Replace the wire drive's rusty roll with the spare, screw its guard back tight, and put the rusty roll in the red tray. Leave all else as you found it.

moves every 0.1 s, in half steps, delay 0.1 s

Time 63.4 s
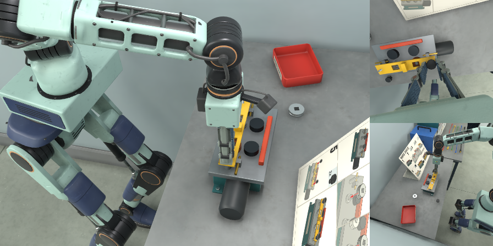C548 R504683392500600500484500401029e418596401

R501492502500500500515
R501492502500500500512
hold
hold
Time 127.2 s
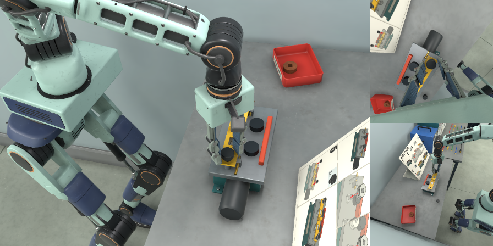C548 R504683392500600500425500434041e420590407

R501502502501400502500
R500502500500440500500
hold
R500498500500498500500
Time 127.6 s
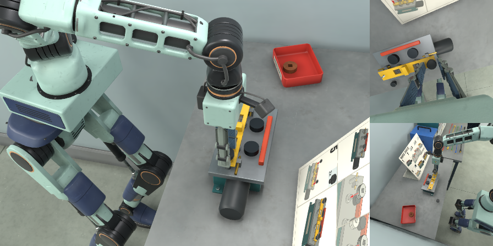C548 R504683392500600500474500404041e419593403

R503500501500500500460
hold
hold
hold
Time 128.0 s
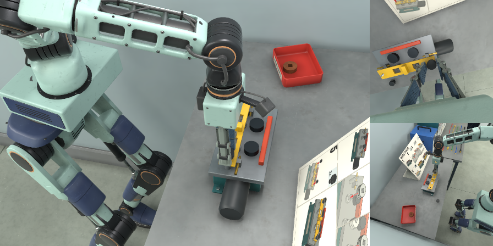C548 R504683392500600500474500404029e419593403

hold
hold
hold
hold
R498500501502546499500
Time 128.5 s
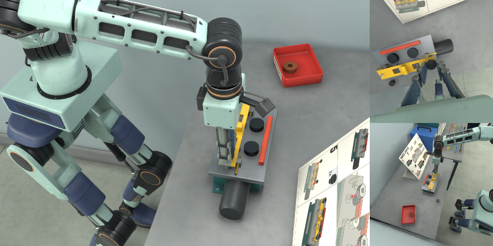C548 R504683392500600499474500404028e419593403

R498500501502592499500
R498500501502606499500
R498500501502608499500
R498500501502608499500e511482526
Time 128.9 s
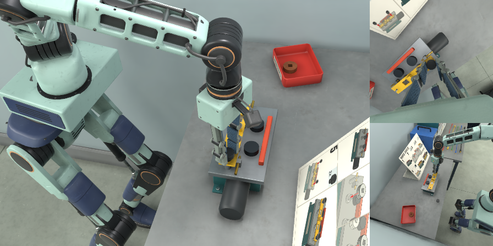C548 R504683392500600499421500439028e421588410

R498498501502606499500
R498498501500608500500
R498498501500608500500
R498498501500610500500
